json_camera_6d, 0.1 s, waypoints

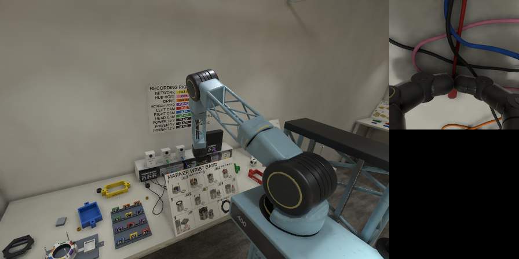R 49 362 1273, 7 86 50, -41 -43 80, 0, tips 0 -13 159, 30 116 164, 0 9 161, -30 115 166. Base. Camera 1636, 5 -92 -39
{"arm": {"position": [0.049, 0.362, 1.273], "rotation": [-0.909, 0.261, -0.324, -0.411, -0.430, 0.804], "gripper": 0.000, "thumb": [0.000, -0.013, 0.159], "index": [0.030, 0.116, 0.164], "middle": [0.000, 0.009, 0.161], "ring": [-0.030, 0.115, 0.166]}, "base": [0.000, 0.000, 0.000]}

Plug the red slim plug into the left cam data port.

{"arm": {"position": [0.050, 0.358, 1.270], "rotation": [-0.909, 0.261, -0.324, -0.410, -0.429, 0.805], "gripper": 0.000, "thumb": [0.000, -0.009, 0.157], "index": [0.030, 0.105, 0.171], "middle": [0.000, 0.002, 0.158], "ring": [-0.030, 0.108, 0.170]}, "base": [0.001, 0.000, 0.000]}
